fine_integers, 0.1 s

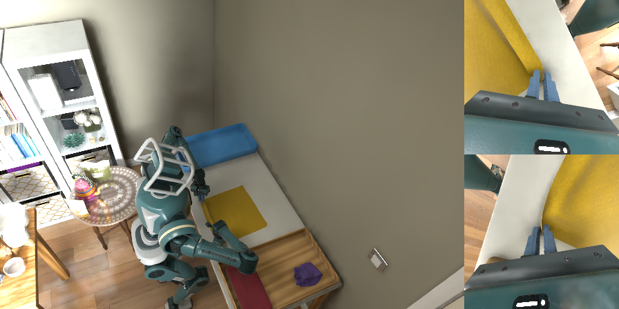R 287 -128 779, 9 9 -99, 69 71 13, 9. L 268 185 780, -1 -18 -98, -71 69 -12, 10. Base. Camera -37 -936 2451, 27 62 -73, 93 -36 4
28724,-12792,77854,11622,28577,1774,928,26784,18455,77981,11819,-28187,2524,959,0,0,0

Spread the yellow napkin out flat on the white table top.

28383,-13165,77849,11697,28648,1591,1237,26476,18793,78096,11807,-28117,2285,1174,0,3,-1
